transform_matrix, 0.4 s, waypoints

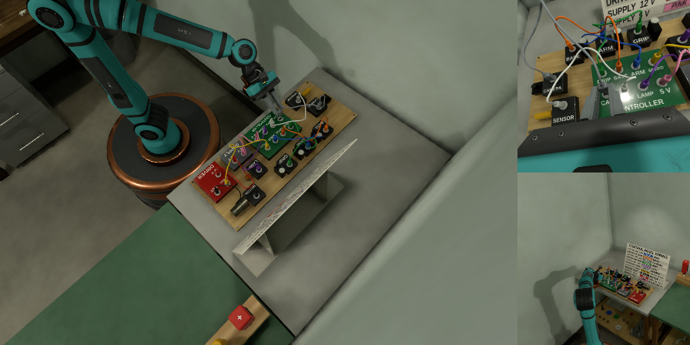R 475 405 74, 71 14 -69, 19 -98 0, 17. Camera 1059 23 1019, -39 18 -90, 55 84 -7
matrix: 0.675 0.192 0.713 0.475 0.132 -0.981 0.139 0.405 0.726 0.000 -0.688 0.074; gripper: 0.017

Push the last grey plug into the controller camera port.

matrix: 0.675 0.191 0.712 0.475 0.132 -0.982 0.139 0.406 0.726 0.000 -0.688 0.067; gripper: 0.000
